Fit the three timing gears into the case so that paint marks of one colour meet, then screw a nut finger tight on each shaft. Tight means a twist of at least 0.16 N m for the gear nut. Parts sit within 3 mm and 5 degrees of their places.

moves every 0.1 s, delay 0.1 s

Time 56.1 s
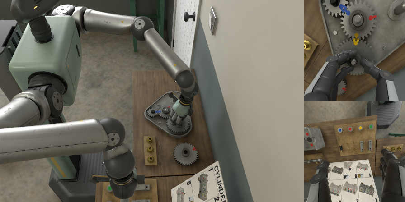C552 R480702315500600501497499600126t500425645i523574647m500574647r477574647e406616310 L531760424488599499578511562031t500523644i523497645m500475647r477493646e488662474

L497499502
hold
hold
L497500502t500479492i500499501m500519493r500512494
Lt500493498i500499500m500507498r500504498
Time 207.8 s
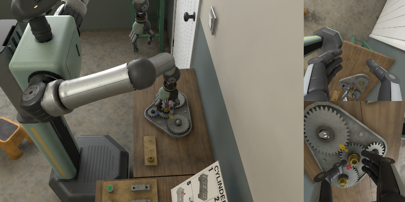C552 R517757443493600499401493487036t500472645i523526647m500526646r477526647e490641389 L486724526500600500594500534060t500540645i523462647m500462647r477462647e434642575

R498499500500448500500e500503507
R498500500500447500500e499501508
R499499499500447500500e499499507
R499499499500447500500e500500503
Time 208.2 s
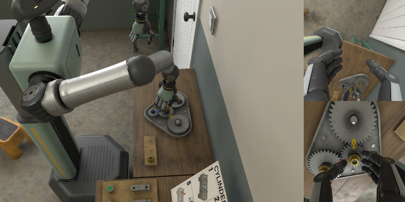C552 R516757443496600495441493420036t500472645i523526647m500526646r477526647e489641392 L486724526500600500594500534060t500540645i523462647m500462647r477462647e434642575

R499500499500448500500e499499503
R499499499500448500500e499499501
R499499499500450500500
R498499499501454500500e500498498
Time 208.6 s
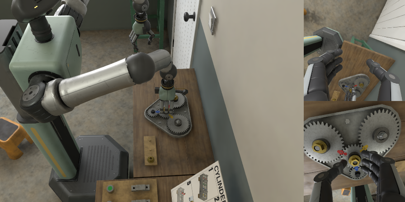C552 R516757443501600493515493401036t500472645i523526647m500526646r477526647e489640392 L486724526500600500594500534060t500540645i523462647m500462647r477462647e434642575

R499499499501459500500
R499499498500467500500e501501497
R499499499500476500500e502505496
R499499499500483500500
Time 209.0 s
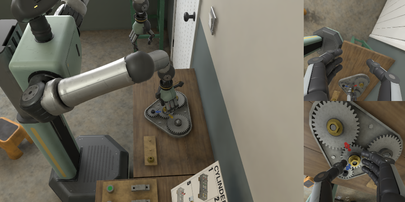C552 R516757443504600495566494425036t500472645i523526647m500526646r477526647e489640390 L486724526500600500594500534060t500540645i523462647m500462647r477462647e434642575

R499499499500491500500
hold
hold
R499499499500502500500t500501500i500498500m500499500r500498500
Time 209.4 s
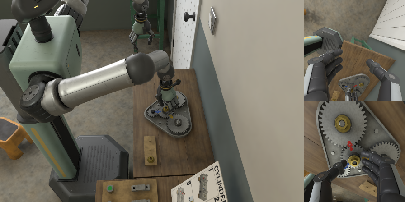C552 R516757443504600495574494433036t500472645i523526647m500526646r477526647e489639390 L486724526500600500594500534060t500540645i523462647m500462647r477462647e434642575

R499499499500504500500t500505500i500495500m500495500r500495500
R499499499t500508500i500492500m500492500r500491500
Rt500511500i500489500m500489500r500489500
Rt500505500i500495500m500494500r500495500
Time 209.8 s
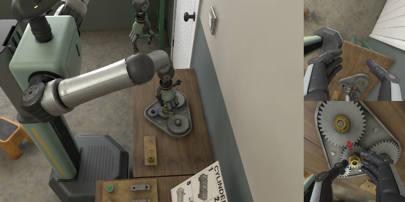C552 R516757443504600495571494430026t500477645i523520647m500521646r477520647e489639390 L486724526500600500594500534060t500540645i523462647m500462647r477462647e434642575

Rt500505500i500495500m500495500r500495500
Rt500502500i500499500m500499500r500499500
Rt500506498i500497499m500497499r500497499
Rm500496499r500497499
Rt500508497i500496498m500494498r500495498
Ri500496499m500493498
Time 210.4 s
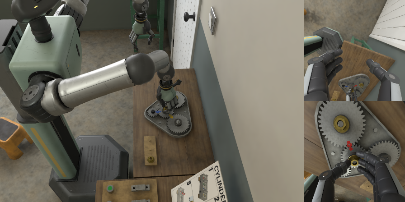C552 R516756443504600495571494430017t500483644i523513646m500517647r477512646e489639390 L486724526500600500594500534060t500540645i523462647m500462647r477462647e434642575

Rt500508497r500497499
R499499499500502500500t500509497m500492498
R499500499501507500500i500498499m500491497r500498499
R499500499501514500500t500510496i500498499m500490497r500498499
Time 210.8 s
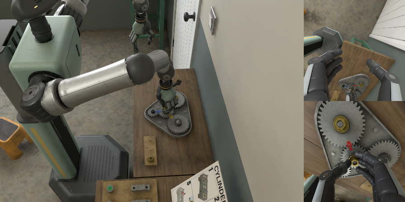C552 R516756443504600495568494427016t500484644i523510645m500518647r477509645e489640390 L486724526500600500594500534060t500540645i523462647m500462647r477462647e434642575

R499500499500525500500t500511495i500497499m500489496r500497499
R500500499500534500500
R499500499500543500500t500512495m500488496r500498500
R499500499500548500500t500512495i500498500m500487496r500498500
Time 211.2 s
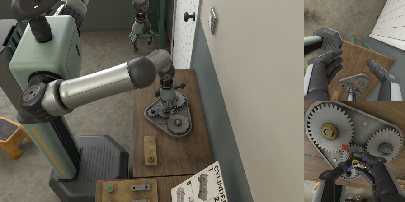C552 R516757443502600493525493404016t500485644i523507644m500518647r477507644e491644389 L486724526500600500594500534060t500540645i523462647m500462647r477462647e434642575

R499500499501549500500
R499500499501550500500
R498500499500550500500t500512495m500488496
R498501499500550500500t500511496i500501500m500489497r500501500
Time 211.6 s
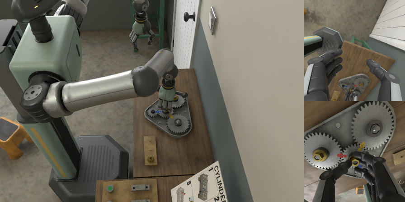C552 R517757443497600494452493412015t500486644i523506644m500519647r477505644e492651386 L486724526500600500594500534060t500540645i523462647m500462647r477462647e434642575

R498501499501550500500t500510496
R498501499501550499500t500509497i500502501m500490497r500502501e502509492
R498501500500550499500t500508497e501504494
R498500499500550500500t500507497
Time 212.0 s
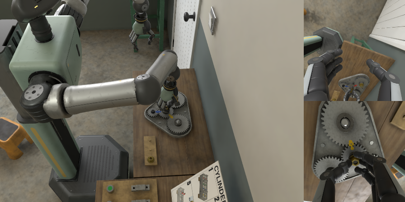C552 R517757443494600497405494469016t500486644i523507645m500519648r477507644e493655382 L486724526500600500594500534060t500540645i523462647m500462647r477462647e434641575

R497500499501550500500i500501500m500491497r500501500e501505491
R497500499501550500500t500506498i500502500r500502500
R497499500500550500500t500506498e501509491
R497499500500550500500t500507498e500503493
